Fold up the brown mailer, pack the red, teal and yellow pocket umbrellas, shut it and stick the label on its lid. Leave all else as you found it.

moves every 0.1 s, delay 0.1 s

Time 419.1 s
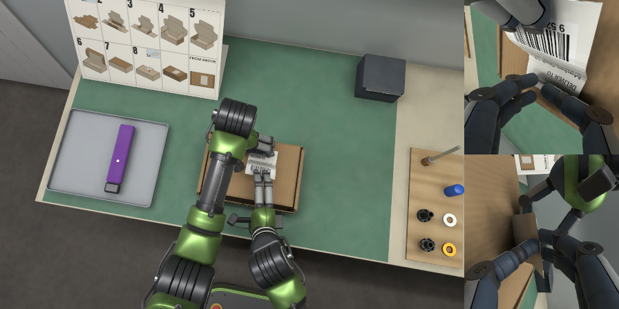C576 R518717293500517599508402517000t500488644i512502645m488502645e561697165 L521726311559580494420560508003t500508643i512488647m488487647e476680231

Rt500504498i500496498m500497499 Lt500512504
Rt500501500i500499500m500499500 Lt500513505
Rt500499500i500501500m500501500 Lt500514505
Rt500498500i500502500m500503500 Lt500515505
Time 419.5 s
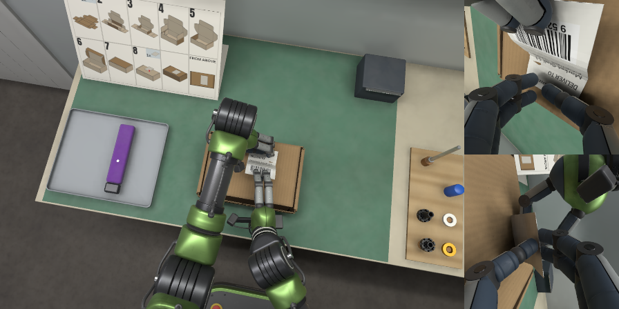C576 R518716293500517599508402517000t500487644i512503646m488502645e561697165 L521726311559580494420560508004t500509644i512488647m488487647e476680231

Rt500497500i500504500m500504500 Lt500515505
Rt500494500i500507500m500508500 Lt500516505
Rt500490501i500513500m500513501 Lt500517505
Rt500488501m500512501 Lt500518505
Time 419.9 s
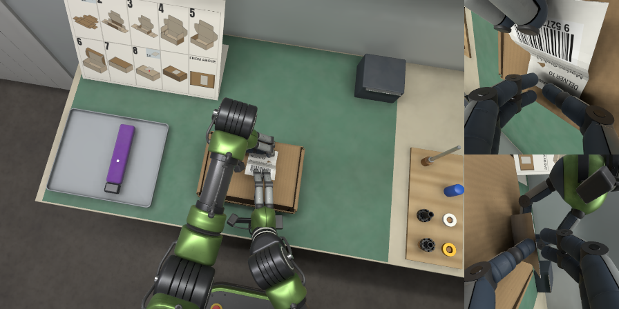C576 R518716292500516599508402516008t500483644i512508646m488508645e561697165 L521726311560580494420560508005t500510644i512488647m488487647e476680231

Rt500490502i500508501 Lt500518505
Rt500492502i500504501m500504501 Lt500519505
R500500500m500502501 Lt500519505
Rt500498500 Lt500520505
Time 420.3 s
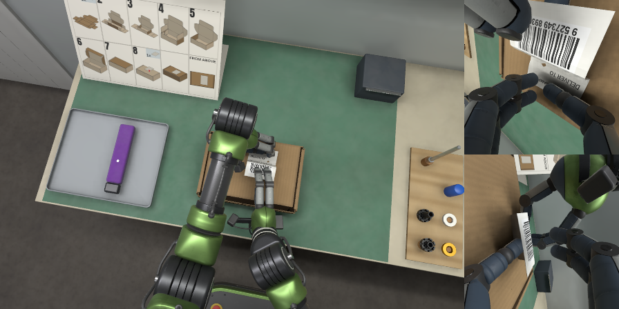C576 R518716292500517599508402516030t500471646i512518647m488518646e561697165 L522726311560580494420560508006t500511644i512488647m488487647e476680232

Rt500501500i500501500m500501500
Lt500521505
Rt500502500
Rt500503500
